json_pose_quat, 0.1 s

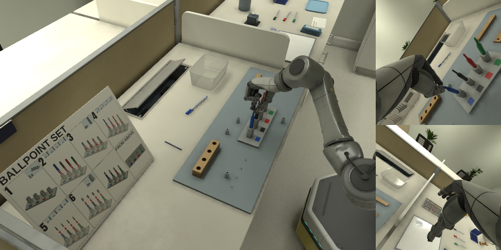R 605 -319 417, 0 0 -100, 100 0 0, 104, tips 9 -10 133, 25 112 135, 7 113 135, -11 113 131. L 575 279 156, 14 17 -97, -94 34 -8, 0, tips 16 -38 135, 18 -55 135, 7 -47 73, -11 -45 65. Base. Camera 394 1125 865, 33 -65 -69, -89 -46 1
{"right": {"position": [0.605, -0.319, 0.417], "rotation": [0.001, -0.707, -0.707, 0.000], "gripper": 0.104, "thumb": [0.009, -0.010, 0.133], "index": [0.025, 0.112, 0.135], "middle": [0.007, 0.113, 0.135], "ring": [-0.011, 0.113, 0.131]}, "left": {"position": [0.575, 0.279, 0.156], "rotation": [0.108, -0.575, 0.810, 0.028], "gripper": 0.000, "thumb": [0.016, -0.038, 0.135], "index": [0.018, -0.055, 0.135], "middle": [0.007, -0.047, 0.073], "ring": [-0.011, -0.045, 0.065]}, "base": [0.000, 0.000, 0.000]}

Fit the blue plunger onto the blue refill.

{"left": {"position": [0.576, 0.280, 0.154], "thumb": [0.018, -0.045, 0.133], "index": [0.018, -0.054, 0.134], "middle": [0.007, -0.047, 0.074], "ring": [-0.011, -0.044, 0.065]}}
